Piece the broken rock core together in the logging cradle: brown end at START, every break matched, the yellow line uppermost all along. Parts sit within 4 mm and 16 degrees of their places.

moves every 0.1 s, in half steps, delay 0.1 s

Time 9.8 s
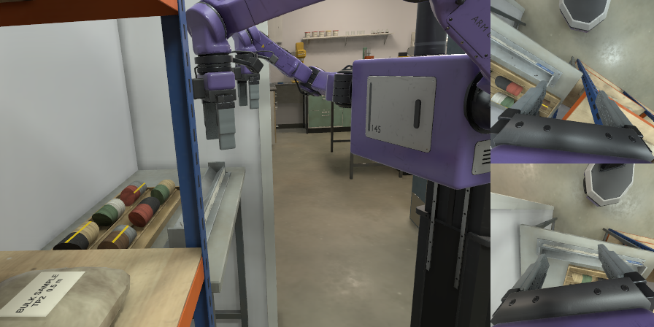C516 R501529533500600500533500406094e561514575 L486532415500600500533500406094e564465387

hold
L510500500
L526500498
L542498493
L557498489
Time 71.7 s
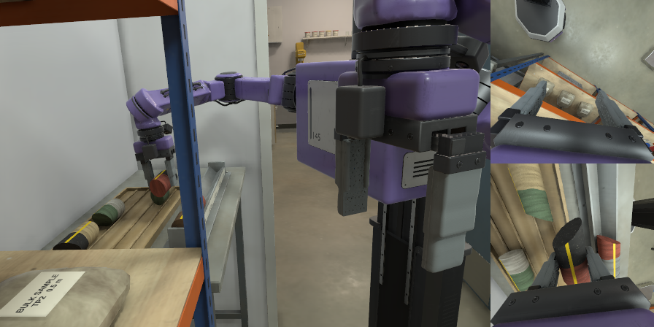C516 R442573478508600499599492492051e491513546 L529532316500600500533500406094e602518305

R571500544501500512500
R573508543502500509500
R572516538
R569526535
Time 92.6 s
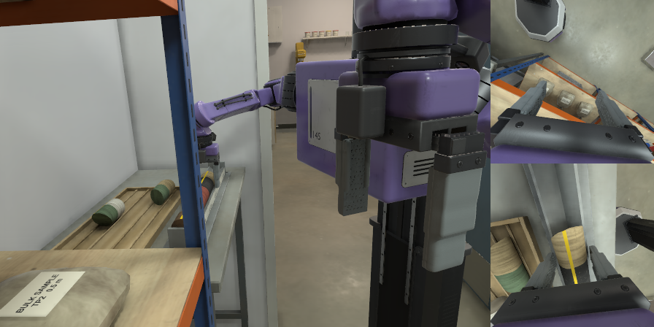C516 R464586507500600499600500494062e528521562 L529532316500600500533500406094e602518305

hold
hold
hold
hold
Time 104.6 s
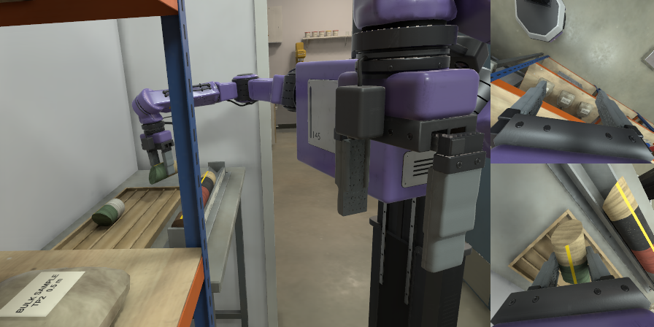C516 R432575514510599500580492440051e500515553 L529532316500600500533500406094e602518305

R512484526503548510500
R513484528503548510500
R516484528502548509500
R518484527503548508500
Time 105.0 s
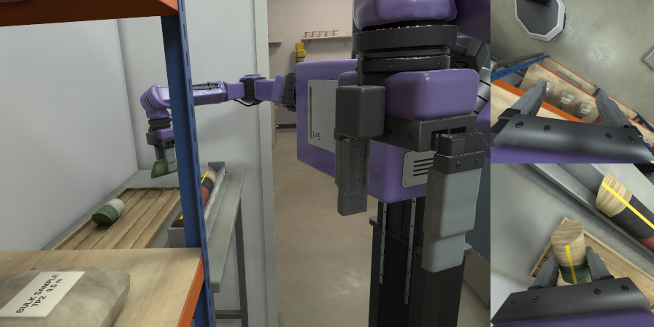C516 R434573518504600500561497421051e506516556 L529532316500600500533500406094e602518305

R519486528502548506500
R521488527501548504500
R520488530500550503500
R521488531501550502500
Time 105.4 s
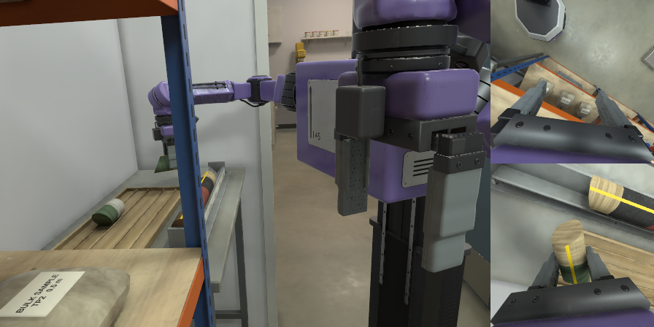C516 R436571523500600500538500408051e512517558 L529532316500600500533500406094e602518305

R521490531500550500500e528500511
R522490529500550500500e528496511
R523492527500550500500
R523492527500550500500
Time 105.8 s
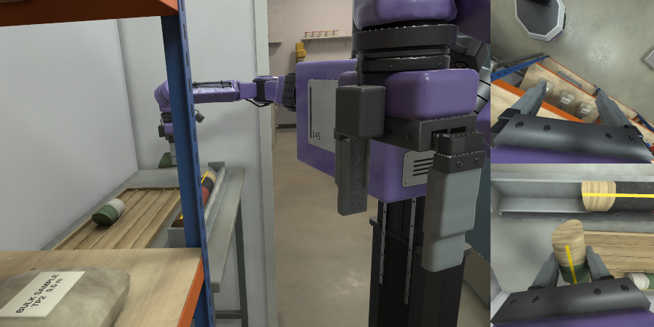C516 R440570528500600500507500400051e518517560 L529532316500600500533500406094e602518305

R525494529500548500500
R526496531500548500500
R527496529500548500500
R526496528500550500500
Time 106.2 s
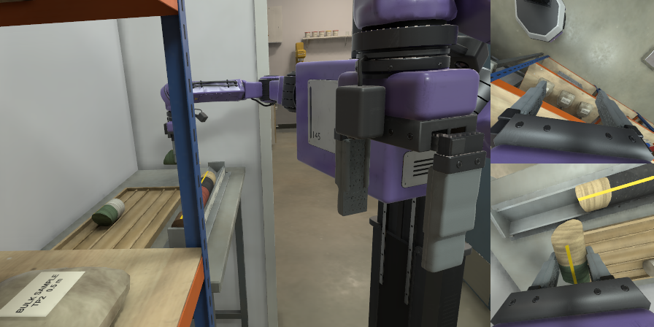C516 R444570533500600500480500402051e524518562 L529532316500600500533500406094e602518305

R525496526500550500500
R527498525500550500500
R527500522500550500500
R527500522500550500500
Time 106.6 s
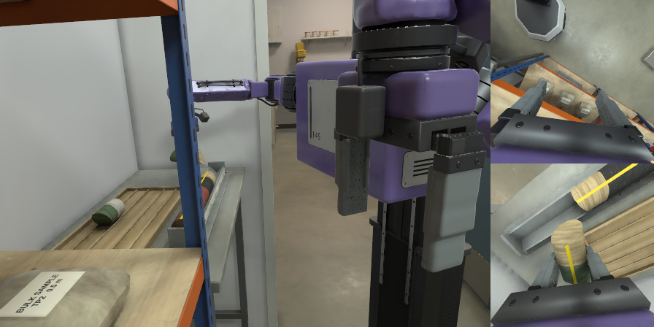C516 R448570537499600500457500410051e527518562 L529532316500600500533500406094e602518305

R526502521500550500500
R525502519500550500500
R523502517500550500500
R523502517500548500500
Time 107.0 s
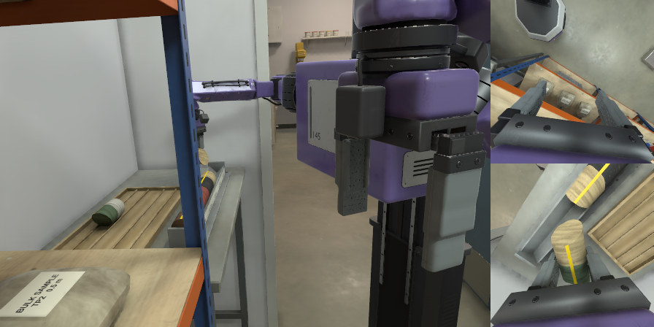C516 R452571540499600500431500428051e533517563 L529532316500600500533500406094e602518305

R522504516500548500500
R522504513500548500500
R522504513500550500500
R523504510500550500500
